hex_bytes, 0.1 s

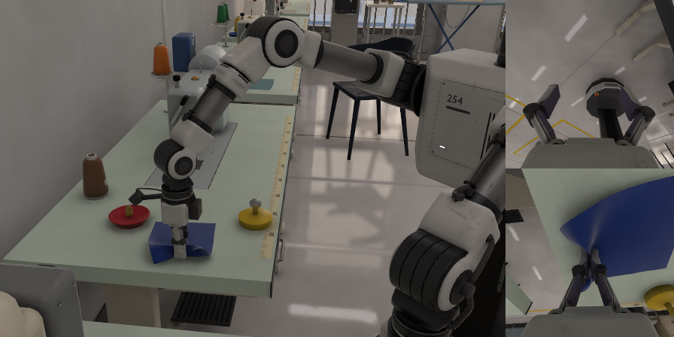R -148 619 931, 0 100 2, 17 -2 98, 1. L 194 538 448, 0 100 0, -62 0 79, 96. Camera 635, 0 41 91, 100 -1 0

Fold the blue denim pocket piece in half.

800800800800800800FFF800800800800800800000
